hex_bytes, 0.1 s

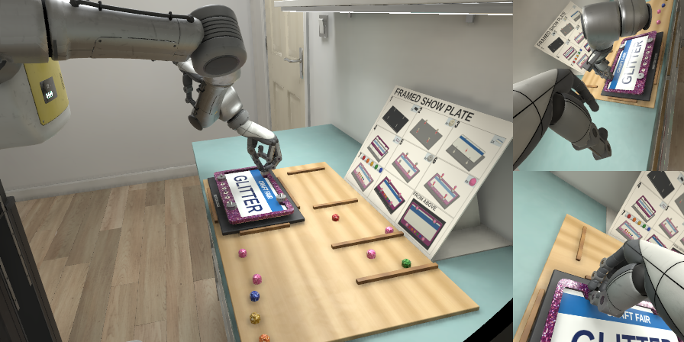R -9 440 1072, -4 100 1, 100 4 -8, 1, tips 17 42 132, 26 58 133, 6 62 131, -11 47 60. L -198 287 1235, 0 100 0, -84 0 54, 18, tips 16 -27 122, 17 -75 124, 7 -47 80, -11 -43 72. Base. Camera 500, -3 39 92, 100 7 0

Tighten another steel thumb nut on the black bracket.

8008008007F9808947FFF80780F7F98007F47FC8008008008008008007FB7FC801800800800D3A800800800800800800800800800800800800800800800
